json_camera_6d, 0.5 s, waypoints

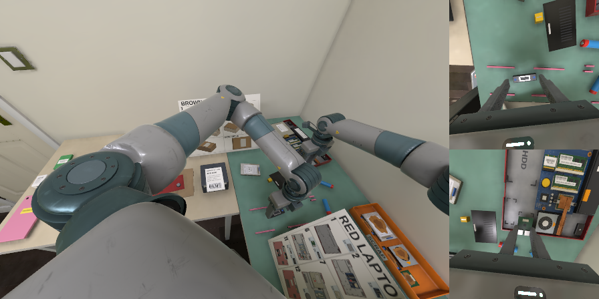R 391 76 743, 1 66 75, 94 -26 21, 32. L 218 250 609, 0 66 75, 94 -26 22, 82. Base. Head 40 49. Camera 661, 0 -66 -75
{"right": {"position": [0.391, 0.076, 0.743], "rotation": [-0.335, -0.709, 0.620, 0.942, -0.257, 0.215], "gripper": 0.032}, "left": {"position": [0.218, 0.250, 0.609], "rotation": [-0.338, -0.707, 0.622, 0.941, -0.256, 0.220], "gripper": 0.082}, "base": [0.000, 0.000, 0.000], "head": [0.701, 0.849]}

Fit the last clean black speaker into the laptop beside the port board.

{"right": {"position": [0.389, 0.070, 0.748], "rotation": [-0.335, -0.710, 0.619, 0.942, -0.259, 0.212], "gripper": 0.000}, "left": {"position": [0.220, 0.262, 0.625], "rotation": [-0.324, -0.710, 0.625, 0.946, -0.245, 0.211], "gripper": 0.082}, "base": [0.000, 0.000, 0.000], "head": [0.700, 0.849]}
